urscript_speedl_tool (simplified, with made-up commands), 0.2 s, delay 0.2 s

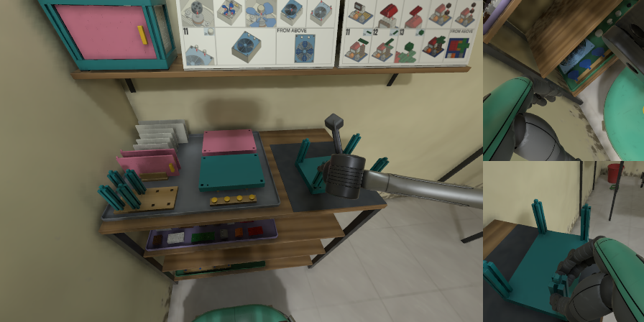R 255 351 334, -12 77 63, 99 1 17, 15, tips 15 31 124, 23 61 125, 6 61 125, -10 43 56, -22 42 51. L -248 812 -108, -7 100 3, 1 3 -100, 96, tips 15 12 123, 21 -106 124, 4 -106 125, -13 -107 122, -28 -104 102. Base. Head -6 36. Camera 1280, 1 70 72, 100 -2 0

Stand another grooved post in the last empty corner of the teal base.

right: speedl(in_tool([-0.004, 0.001, 0.005, 0.00, 0.00, 0.00]), a=5)
right: rq_move(254)
right: set_thumb([0.000, 0.000, 0.000])
right: set_index([0.000, 0.000, 0.000])
right: set_middle([0.000, 0.000, 0.000])
right: set_ring([0.000, 0.000, 0.000])
right: set_little([0.000, 0.000, 0.000])
left: speedl(in_tool([0.000, 0.000, 0.000, 0.00, 0.00, 0.00]), a=5)
left: rq_move(0)
left: set_thumb([0.000, 0.000, 0.000])
left: set_index([0.000, 0.000, 0.000])
left: set_middle([0.000, 0.000, 0.000])
left: set_ring([0.000, 0.000, 0.000])
left: set_little([0.000, 0.000, 0.000])
set_base([0.000, 0.000, 0.00])
set_head([0.00, 0.00])
